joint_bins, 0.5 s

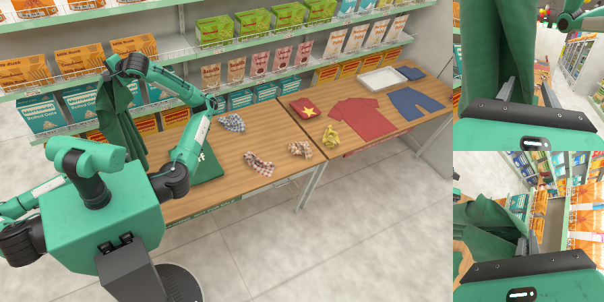R joints 89 44 -35 119 78 -90 124, 544 -168 1643, 71 50 -50, 41 28 87, 3. L joints 53 30 -82 112 -52 1 -72, 486 -130 1248, 18 -98 1, -98 -18 0, 57. Torso joints 905. Base. Camera -511 -100 2359, 54 -33 -77, -48 -87 4

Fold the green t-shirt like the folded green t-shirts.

128 128 128 128 128 128 128 13 128 128 128 128 128 128 128 0 128 128 128 128
